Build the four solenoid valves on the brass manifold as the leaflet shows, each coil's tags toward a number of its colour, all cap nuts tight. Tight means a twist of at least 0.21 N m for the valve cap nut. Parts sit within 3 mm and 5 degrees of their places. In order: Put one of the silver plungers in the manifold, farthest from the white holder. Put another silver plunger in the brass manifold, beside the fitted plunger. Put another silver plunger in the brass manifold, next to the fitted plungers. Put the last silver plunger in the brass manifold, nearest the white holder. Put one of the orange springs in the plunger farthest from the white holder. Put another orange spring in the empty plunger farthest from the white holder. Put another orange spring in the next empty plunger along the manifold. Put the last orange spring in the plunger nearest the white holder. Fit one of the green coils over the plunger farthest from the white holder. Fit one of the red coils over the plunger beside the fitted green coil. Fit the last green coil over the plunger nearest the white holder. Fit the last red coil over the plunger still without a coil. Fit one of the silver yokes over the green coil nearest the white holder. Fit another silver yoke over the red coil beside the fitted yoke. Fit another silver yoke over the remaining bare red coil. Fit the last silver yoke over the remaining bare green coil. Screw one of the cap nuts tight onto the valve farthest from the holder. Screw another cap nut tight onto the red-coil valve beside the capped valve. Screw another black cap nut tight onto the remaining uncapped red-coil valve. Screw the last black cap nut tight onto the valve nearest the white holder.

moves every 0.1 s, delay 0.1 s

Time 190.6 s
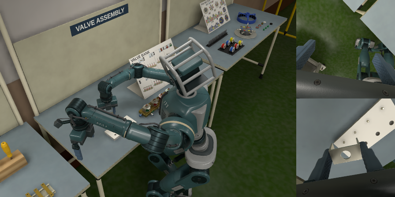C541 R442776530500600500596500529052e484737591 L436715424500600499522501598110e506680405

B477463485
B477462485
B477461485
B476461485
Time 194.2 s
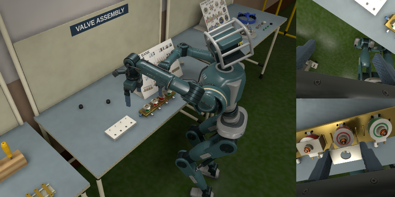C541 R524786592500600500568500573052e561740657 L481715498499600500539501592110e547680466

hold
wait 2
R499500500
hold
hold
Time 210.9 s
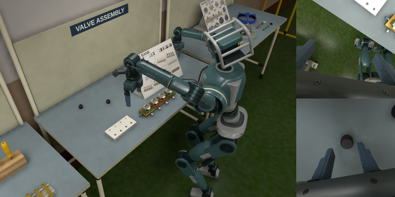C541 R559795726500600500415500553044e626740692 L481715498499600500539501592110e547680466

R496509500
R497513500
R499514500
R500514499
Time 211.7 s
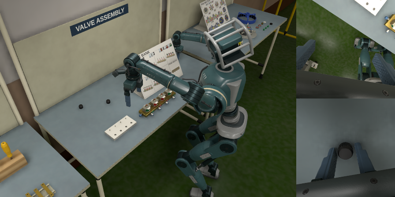C541 R557803725500600500415500553028e624743692 L481715498499600500539501592110e547680466

hold
hold
R500499500500500500493
R500493500500500500504
R501484498500499500500
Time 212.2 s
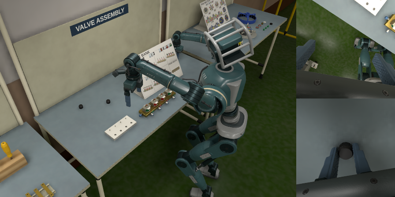C541 R557802725500600500415500553027e625742692 L481715498499600500539501592110e547680466

R508474487500496500500
R517470474500491500500
R526477461500484500500
R532487451499477500500
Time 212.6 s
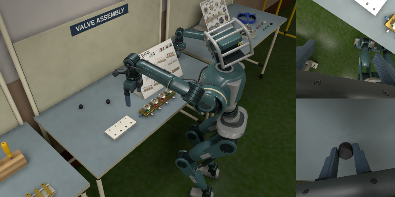C541 R562792718499600501410499544027e631740692 L481715498499600500539501592110e547680466

R533493446499473499500
R532495444499472499500
R526495442499472499500
R518495439499471500500
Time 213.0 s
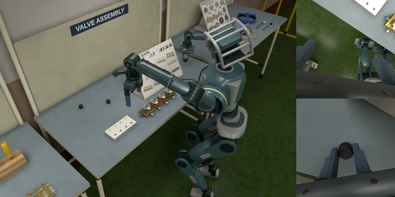C541 R577788691500600501400500501027e652735688 L481715498499600500539501592110e547680466

R506494438499471500500
R495494438499472499500
R484494439499471499500
R475495442499471500500e447507513
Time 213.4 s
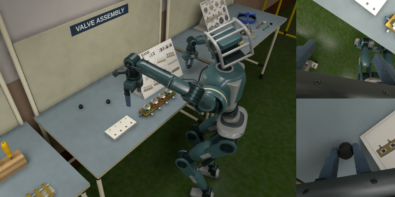C541 R575785665500600501409500460027e645737690 L481715498499600499539501592110e547680466

R468495445499471500500e435504510
R464494448500472500500e427505504
R463495449500472500500
R463495449499473500500
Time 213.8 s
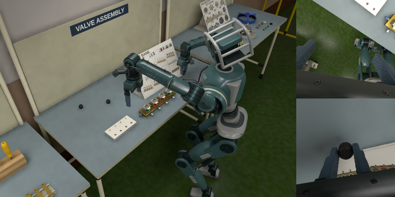C541 R562783644500600501430501429027e623738692 L481715498499600500539501592110e547680466

R462494450499475500500
R462495449500478501500
R463496450500486501500
R465497452499493500500e446495465
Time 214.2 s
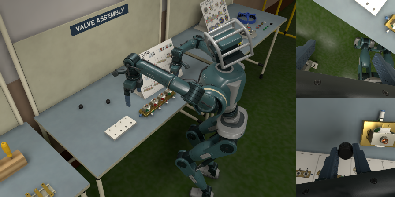C541 R543781619500600501460501408027e584740680 L481715498499600499539501592110e547680467

R472500463
R481505475
R491506488
R497504497500501501500
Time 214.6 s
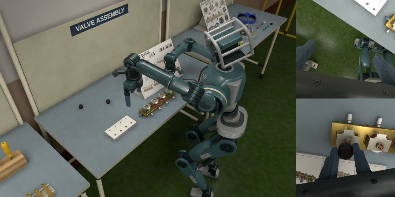C541 R535782608501600500462500407027e572739671 L481715498499600500539501592110e547680466

hold
hold
hold
R501506500500488500500
R501512499500476500500
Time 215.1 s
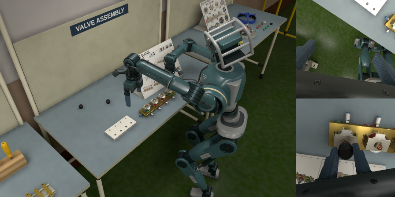C541 R534783608500600500464500407027e573740671 L481715498499600500539501592110e547680466

R501513499500472500500
R501510500500473500500
R501506500500473500500
R501504500499473500500
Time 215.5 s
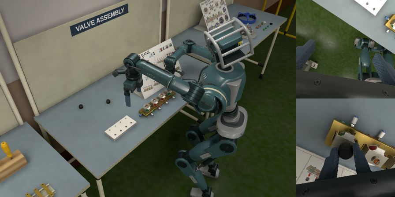C541 R535788607500600500504500400027e573742671 L481715498499600500539501592110e547680466

R500503501499472500500
R499503502500472500500
R498503501500473500500
R498503500500473500500
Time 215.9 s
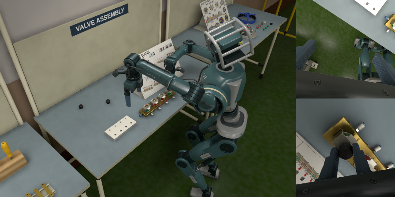C541 R535788607500600500540500408027e573742672 L481715498499600500539501592110e547680466

R499503499500472500500
R499503499500474500500e500497501
R500504499499484500500
R500505500
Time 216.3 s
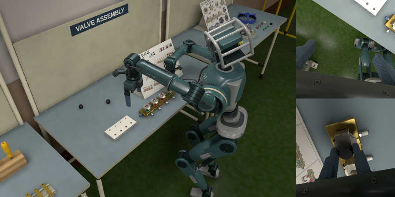C541 R535788607499600501575501434027e573741671 L481715498499600500539501592110e547680466

hold
R501504501500500499500
hold
hold
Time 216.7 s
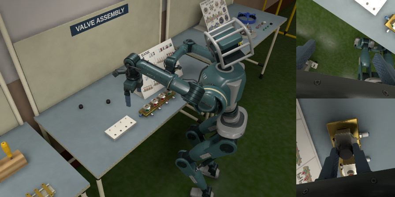C541 R535788607499600500577501436027e573741672 L481715498499600500539501592110e547680466

R500502500
R500500500
R500499500
R500498500
hold
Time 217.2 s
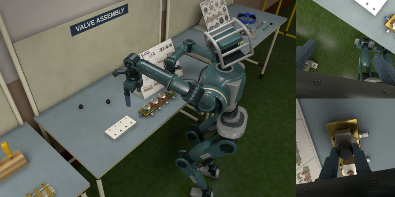C541 R535788607500600500577500436027e573741671 L481715498499600500539501592110e547680466

R500499500
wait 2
R500501500
R500502501
R500503500
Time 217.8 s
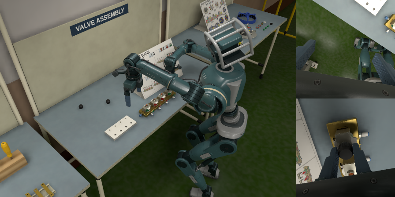C541 R535788607500600500576500435027e573741671 L481715498499600500539501592110e547680466

hold
R501501499
hold
R502501500
